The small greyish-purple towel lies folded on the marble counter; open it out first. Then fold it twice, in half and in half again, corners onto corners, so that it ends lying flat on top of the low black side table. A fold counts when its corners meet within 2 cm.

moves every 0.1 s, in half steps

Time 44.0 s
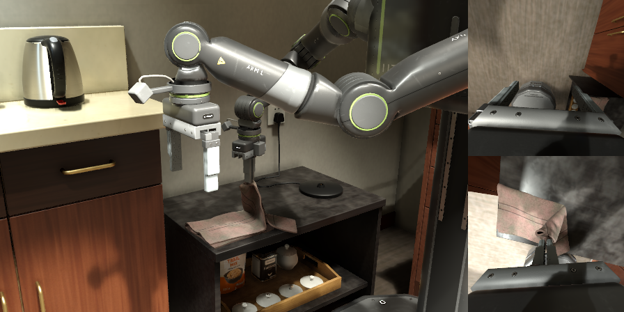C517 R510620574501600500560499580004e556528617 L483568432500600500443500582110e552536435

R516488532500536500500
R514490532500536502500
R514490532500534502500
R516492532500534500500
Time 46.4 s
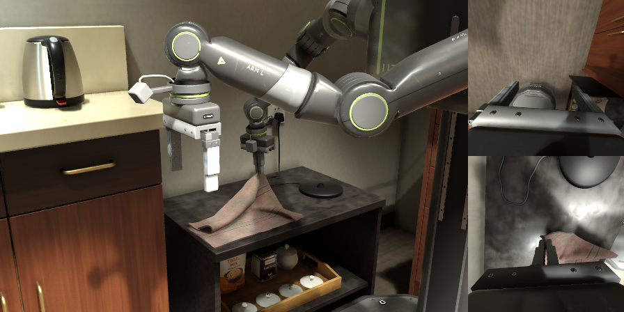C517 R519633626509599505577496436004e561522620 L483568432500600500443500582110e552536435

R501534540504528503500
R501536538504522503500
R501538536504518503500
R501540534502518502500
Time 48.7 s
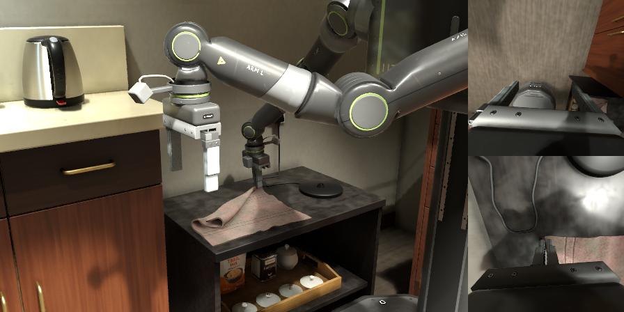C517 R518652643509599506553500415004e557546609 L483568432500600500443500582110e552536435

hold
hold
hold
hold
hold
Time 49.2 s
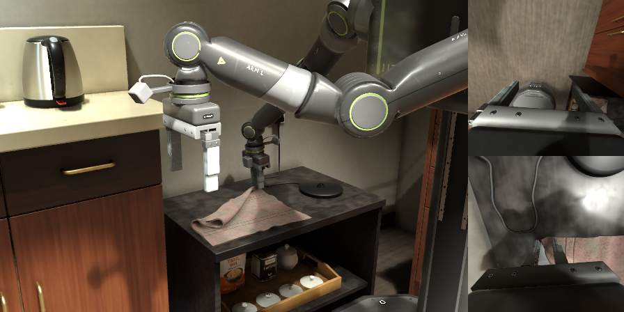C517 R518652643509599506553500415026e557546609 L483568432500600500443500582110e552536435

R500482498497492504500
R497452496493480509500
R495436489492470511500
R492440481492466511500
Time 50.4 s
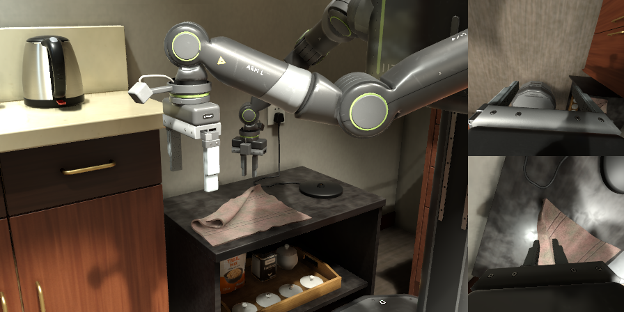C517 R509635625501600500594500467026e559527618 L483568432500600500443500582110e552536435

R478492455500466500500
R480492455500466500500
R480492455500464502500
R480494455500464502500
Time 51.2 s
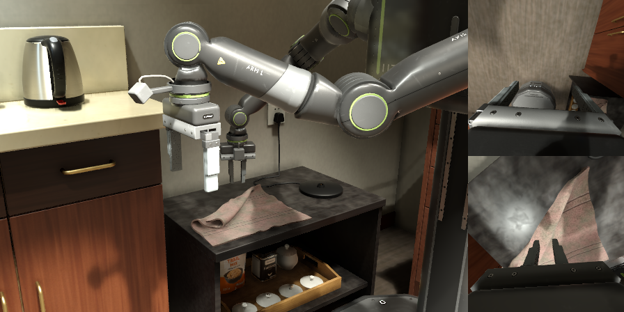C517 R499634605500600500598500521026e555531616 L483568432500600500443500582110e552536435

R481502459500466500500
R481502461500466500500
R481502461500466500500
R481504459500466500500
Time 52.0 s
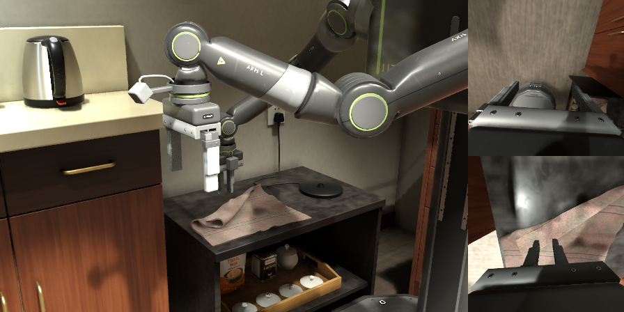C517 R490636587501600500573500568026e550545608 L483568432500600500443500582110e552536435

R481506461500466500500
R481506459500464502500
R481506459500464502500
R481506461500466500500
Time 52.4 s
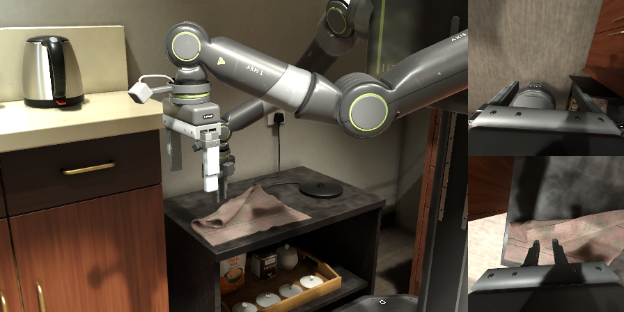C517 R486638578500600500551500586026e548552603 L483568432500600500443500582110e552536435

R486504470500474500500
R494500485500488500500
hold
hold
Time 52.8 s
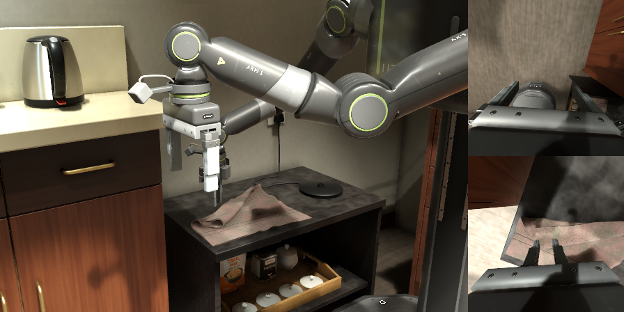C517 R484639574500600500541500591026e546555600 L483568432500600500443500582110e552536435

hold
hold
R502524498
R502550498
R503548496
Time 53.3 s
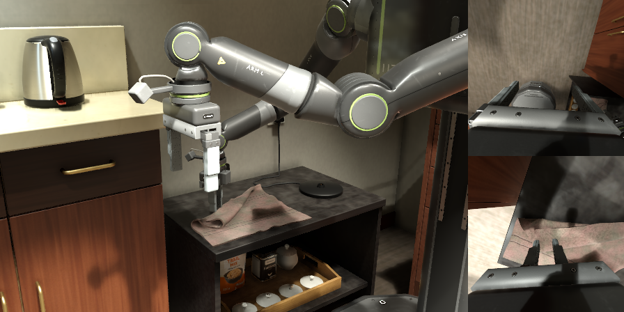C517 R484643574500600500541500591026e547559596 L483568432500600500443500582110e552536435

R501534496
R502526498
R502522498
R502512500
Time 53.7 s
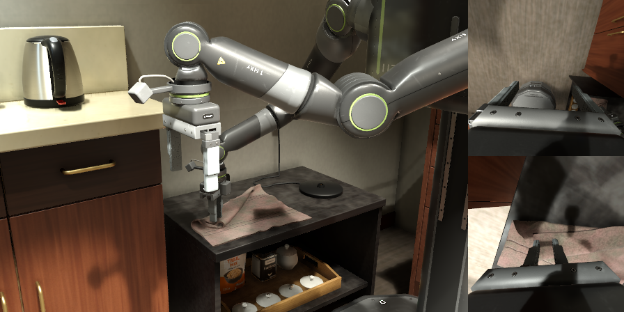C517 R484651573500600500541500591026e547564592 L483568432500600500443500582110e552536435

hold
R502498500
R502498500500500500494
hold
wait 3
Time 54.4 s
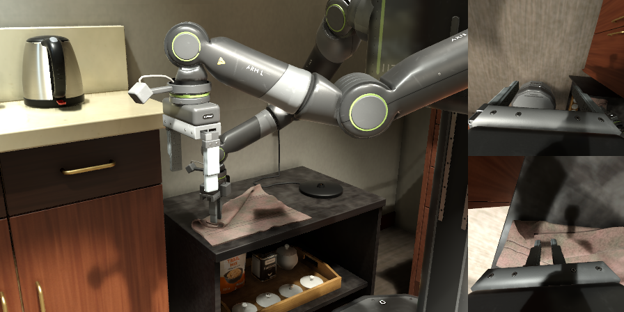C517 R484652573500600500541500591020e547564591 L483568432500600500443500582110e552536435

R502498500500500500494
hold
R502498500500500500496
hold
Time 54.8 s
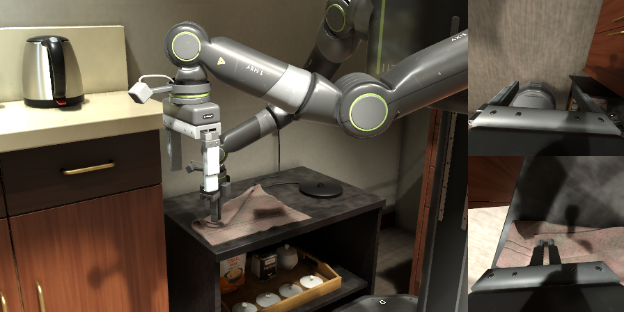C517 R484652574501600500541500591010e547564592 L483568432500600500443500582110e552536435

R502498500500500500497
hold
R500498498500500502497
hold
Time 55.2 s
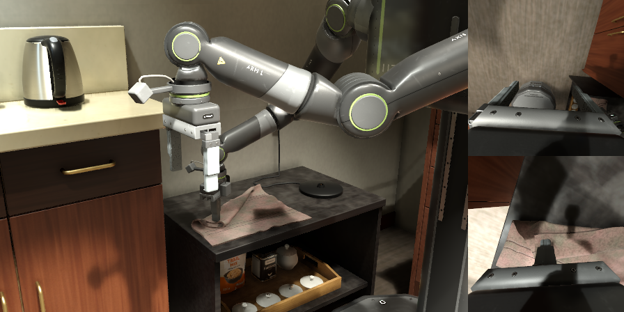C517 R484652574500600500541500591000e547564592 L483568432500600500443500582110e552536435

hold
R502498500
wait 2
R502496500500500500532
R502494500
R502494500
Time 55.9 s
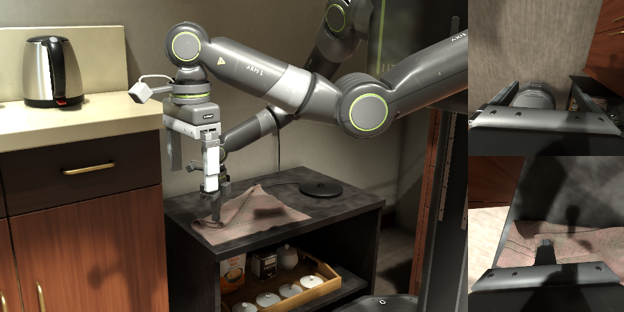C517 R484652573500600500541500591000e547564592 L483568432500600500443500582110e552536435

R502494500
R500494500
R500494500
R501496496
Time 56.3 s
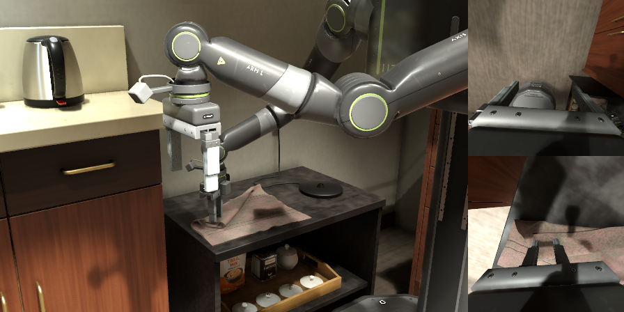C517 R484651574500600500541500591032e547563592 L483568432500600500443500582110e552536435

R501500494
R501506496
R500510498
hold
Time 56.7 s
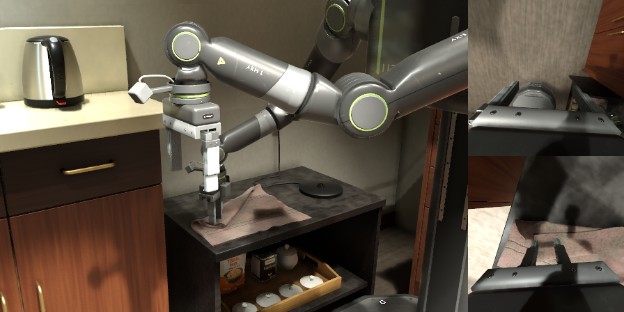C517 R484653573500600500541500591032e547564591 L483568432500600500443500582110e552536435

hold
R502498500500500500494
R502500500
hold
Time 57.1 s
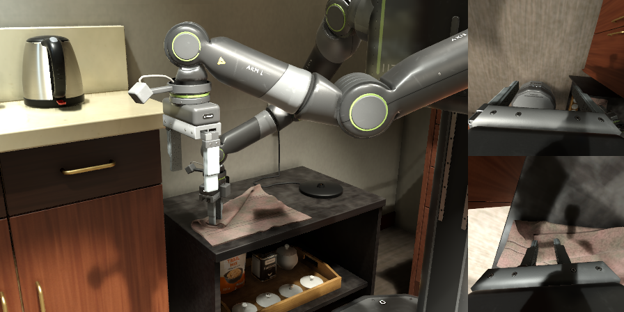C517 R484653573500600500541500591031e547564591 L483568432500600500443500582110e552536435

hold
R502498500502500500494
hold
R500498498500500500494
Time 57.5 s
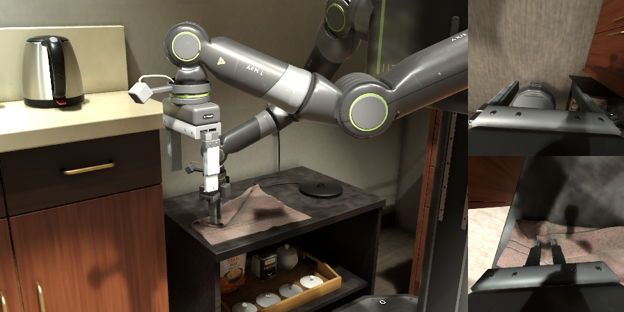C517 R484653573500600501541499591015e547565591 L483568432500600500443500582110e552536435

hold
R502500500500500500495
hold
R502498500500500502497
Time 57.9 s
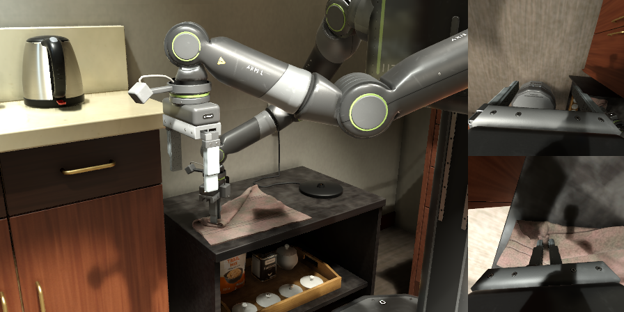C517 R484653573500600500541500591010e546565591 L483568432500600500443500582110e552536435

hold
hold
hold
R500500498500500500497
R500498498500500500518
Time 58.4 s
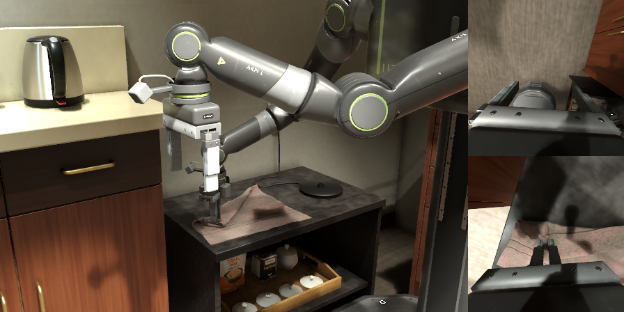C517 R483653573500600500541500591009e547565591 L483568432500600500443500582110e552536435

R502498500
hold
hold
hold
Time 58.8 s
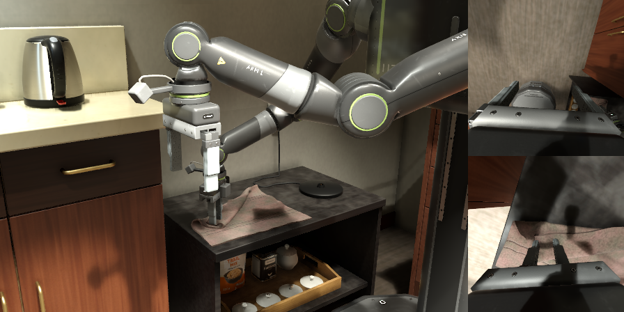C517 R484653573500600500541500591028e547565591 L483568432500600500443500582110e552536435

hold
R502496500500502500500
R502486500500514500500
R500474498500528500497
R500470498500534500500
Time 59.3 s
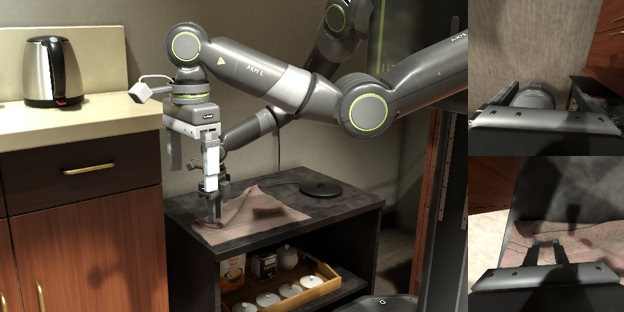C517 R483650573500600500551500586028e547563592 L483568432500600500443500582110e552536435

R500476500500534500500
R500484502500534500500
R502492500500534500500
R502496500500534500500
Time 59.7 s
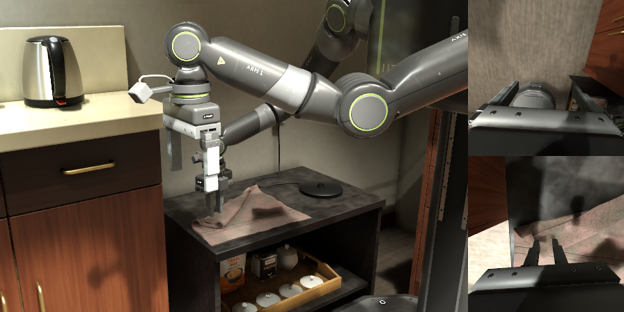C517 R483647573500600500572500570025e546561594 L483568432500600500443500582110e552536435

R500496500500534500500
R498494500500534500500
R500496500500534502500
R500496500500534502500
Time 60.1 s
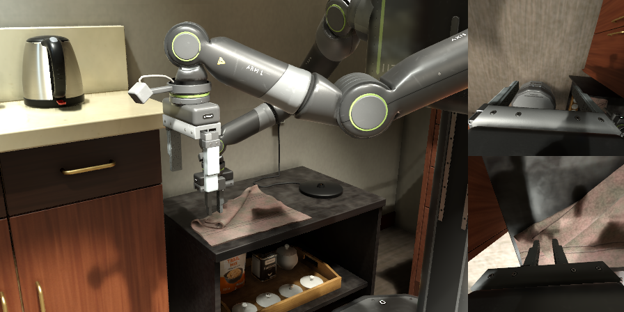C517 R483646573500600500588500548025e546561595 L483568432500600500443500582110e552536435

R500496500500534500500
R500496500500534500500
R500496500500534500500
R500494500500534500500
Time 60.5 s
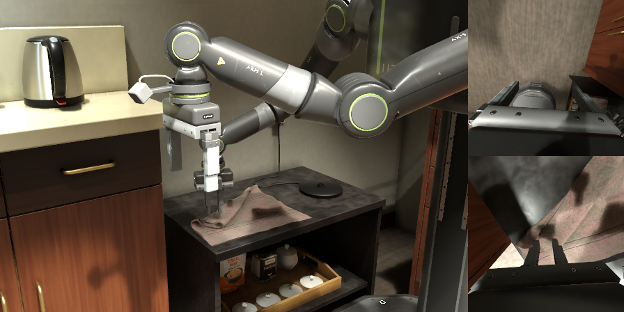C517 R483646573500600500597500523025e546560595 L483568432500600500443500582110e552536435

R500496500502532500500
R502498500502518500500
R502498498500506500500
hold
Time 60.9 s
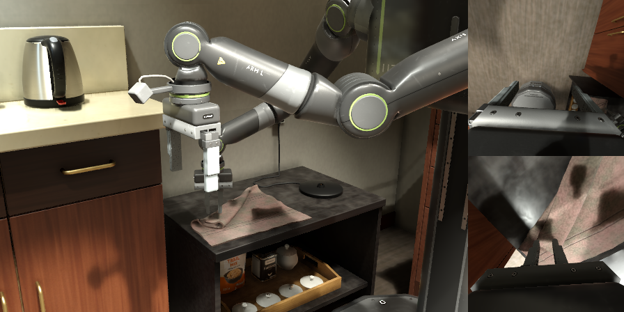C517 R483646573501600500600499508025e546560595 L483568432500600500443500582110e552536435

hold
R499514492
R500528486
R502530488
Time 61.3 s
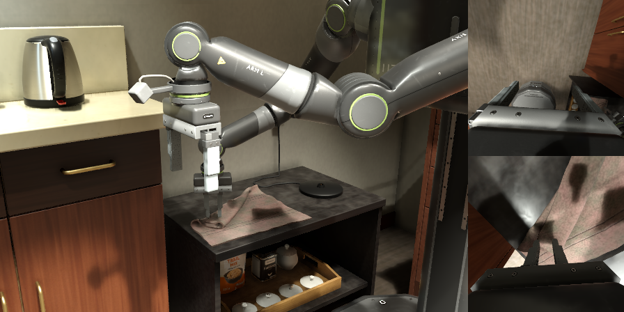C517 R482648572501600500600499508025e546563592 L483567432500600500443500582110e552536435

R501524496
R502512498
hold
R502498500
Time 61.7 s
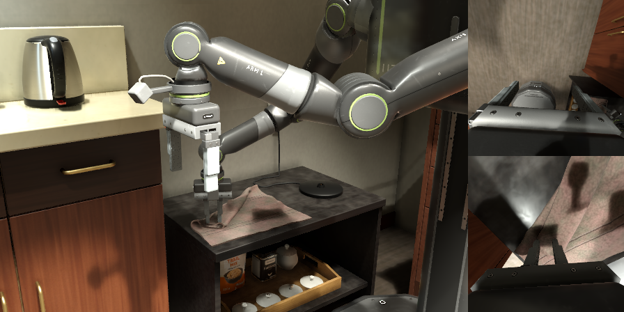C517 R482652571501600500600499508025e545565590 L483568432500600500443500582110e552536435

R502498500500500502494
hold
R502498500500500500500
R502498500500500500494
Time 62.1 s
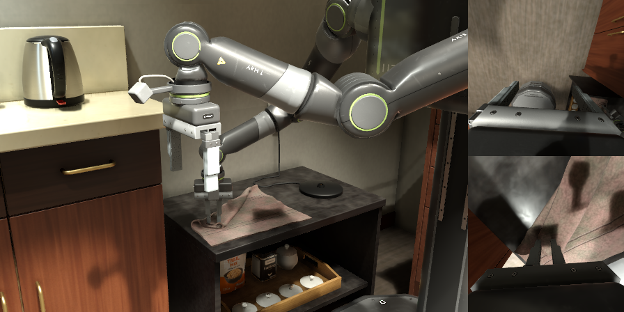C517 R482652571500600500600500508019e546565590 L483568432500600500443500582110e552536435

hold
R502498500500500500495
hold
R500498500500500500497
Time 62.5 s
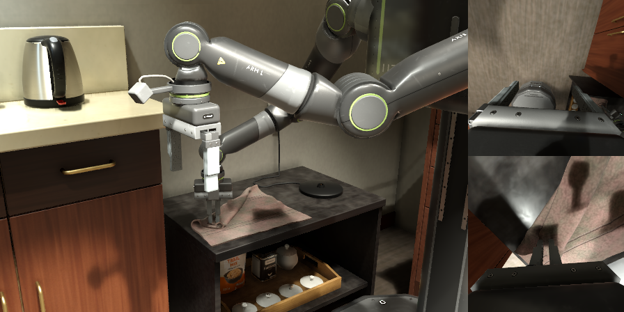C517 R482652571500600500600500508011e546565590 L483568432500600500443500582110e552536435

hold
R502498500500500500497
hold
hold
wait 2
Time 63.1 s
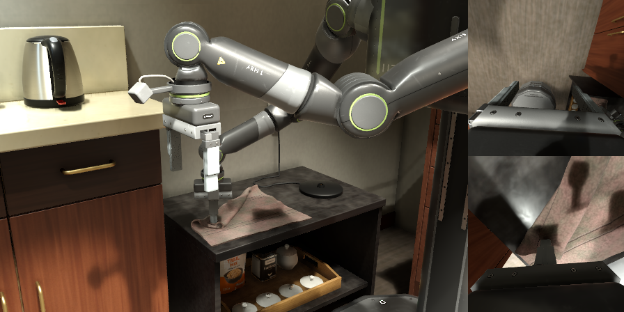C517 R482652571500600500600500508000e546565590 L483568432500600500443500582110e552536435

R502492498
R502486498500500500527
hold
R500496500
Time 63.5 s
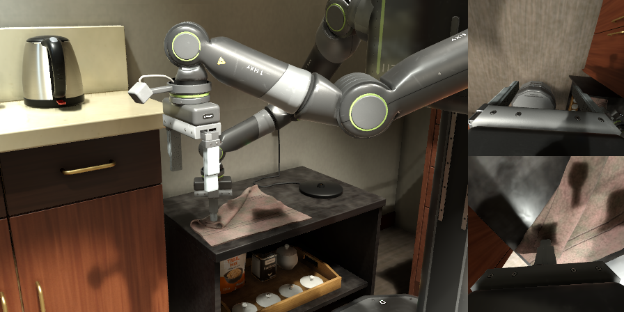C517 R482651571500600500600500508000e546564591 L483568432500600500443500582110e552536435

hold
hold
hold
hold
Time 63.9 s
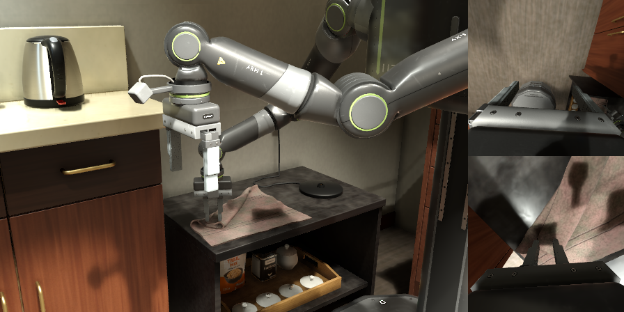C517 R482651571501600500600499508027e545564591 L483568432500600500443500582110e552536435

R502506500
R502512500500500500494
R502508500
hold
